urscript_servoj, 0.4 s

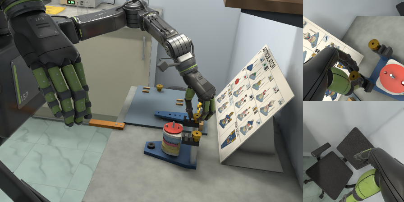R joints 148 61 -95 113 -84 114 -105, 356 -310 379, 0 0 -100, 86 -51 0, 96, tips 15 -12 123, 21 106 124, 4 106 125, -13 107 122, -28 104 102. L joints 105 41 -104 95 80 -53 36, 569 132 123, 1 1 -100, -91 42 0, 17, tips 22 -31 124, 23 -61 125, 7 -65 125, -10 -42 56, -22 -42 51. Torso joints 380. Base. Camera 583 -726 645, -16 85 -49, 97 22 7
servoj([2.5806, 1.0612, -1.6576, 1.9730, -1.4634, 1.9976, -1.8348]) # right
rq_move(0) # right
set_thumb([0.015, -0.012, 0.123]) # right
set_index([0.021, 0.106, 0.124]) # right
set_middle([0.004, 0.106, 0.125]) # right
set_ring([-0.013, 0.107, 0.122]) # right
set_little([-0.028, 0.104, 0.102]) # right
servoj([1.8410, 0.7091, -1.8231, 1.6644, 1.3976, -0.9249, 0.6249]) # left
rq_move(210) # left
set_thumb([0.022, -0.031, 0.124]) # left
set_index([0.023, -0.061, 0.125]) # left
set_middle([0.007, -0.065, 0.125]) # left
set_ring([-0.010, -0.042, 0.056]) # left
set_little([-0.022, -0.042, 0.051]) # left
set_torso([0.380])
set_base([0.000, 0.000, 0.0000])

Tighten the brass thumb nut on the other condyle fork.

servoj([2.5783, 1.0599, -1.6590, 1.9709, -1.4657, 1.9959, -1.8362]) # right
servoj([1.6210, 0.6939, -1.5181, 1.3850, 1.8490, -1.0646, -0.4468]) # left
rq_move(252) # left
set_thumb([0.018, -0.042, 0.121]) # left
set_index([0.022, -0.057, 0.123]) # left
set_middle([0.006, -0.057, 0.123]) # left
set_ring([-0.010, -0.043, 0.056]) # left
set_little([-0.021, -0.041, 0.051]) # left
set_base([0.000, 0.000, 0.0004])
